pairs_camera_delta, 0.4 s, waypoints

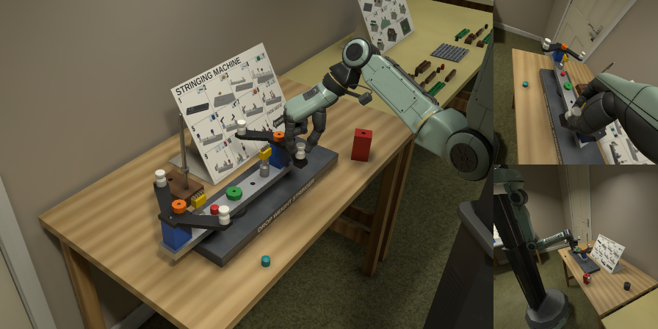R 136 -44 1222, -2 81 58, -99 5 -11, 3, tips 20 42 148, 21 73 150, 9 53 76, -14 51 68. Base. Camera 895, 1 -81 -59

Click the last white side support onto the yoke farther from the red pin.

position x=+0 y=+0 z=+0 rotation rx=-0.1 ry=+0.1 rz=-0.1 grip=-3 thumb thumb_x=+4 thumb_y=+23 thumb_z=-8 index index_x=+4 index_y=-22 index_z=-9 middle middle_x=+0 middle_y=+0 middle_z=+1 ring ring_x=+0 ring_y=+0 ring_z=+1 | base forward=+0 left=+0 turn_left=+0.0
